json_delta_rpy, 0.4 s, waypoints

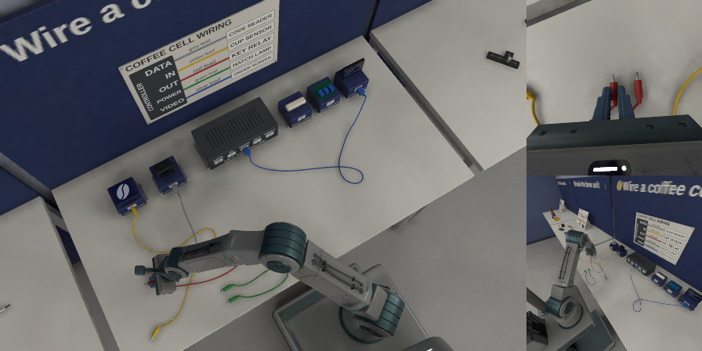R 467 519 20, 15 50 -85, 96 -30 0, 10. Base. Camera 122 312 1441, 32 -17 -93, -49 -87 -1

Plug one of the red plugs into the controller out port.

{"arm": {"position": {"x": 15.5, "y": -49.9, "z": 56.4}, "rotation": {"roll": 0.0, "pitch": -0.1, "yaw": -9.1}, "grip": 0.00}, "base": {"forward": -0.1, "left": 0.0, "turn_left": 0.0}}
